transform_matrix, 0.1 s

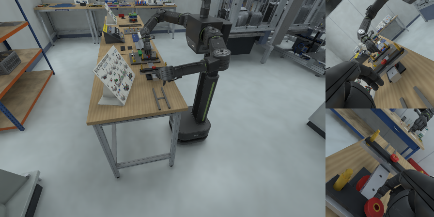R 445 -151 1013, -2 2 -100, 0 100 2, 14, tips 6 21 104, 18 58 106, 5 38 58, -9 35 52, -18 34 48. L 445 355 1070, 0 -34 -94, -1 94 -34, 52, tips 13 -7 105, 20 -71 106, 6 -72 105, -9 -34 55, -18 -33 50. Base. Camera 655 1177 1595, -19 -71 -67, -97 24 2
right matrix: -1.000 0.002 -0.019 0.445 0.001 1.000 0.020 -0.151 0.019 0.020 -1.000 1.013; gripper: 0.014; thumb: 0.006 0.021 0.104; index: 0.018 0.058 0.106; middle: 0.005 0.038 0.058; ring: -0.009 0.035 0.052; little: -0.018 0.034 0.048
left matrix: -1.000 -0.005 -0.005 0.445 -0.003 0.940 -0.341 0.355 0.006 -0.341 -0.940 1.070; gripper: 0.052; thumb: 0.013 -0.007 0.105; index: 0.020 -0.071 0.106; middle: 0.006 -0.072 0.105; ring: -0.009 -0.034 0.055; little: -0.018 -0.033 0.050
base: 0.000 0.000 0.000

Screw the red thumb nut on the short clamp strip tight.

right matrix: -1.000 0.002 -0.019 0.445 0.002 1.000 0.020 -0.151 0.019 0.020 -1.000 1.014; gripper: 0.000; thumb: 0.015 0.031 0.102; index: 0.014 0.047 0.103; middle: 0.005 0.038 0.057; little: -0.018 0.034 0.047
left index: 0.020 -0.072 0.106; ring: -0.009 -0.034 0.056; little: -0.017 -0.033 0.050
base: 0.000 0.000 -0.001
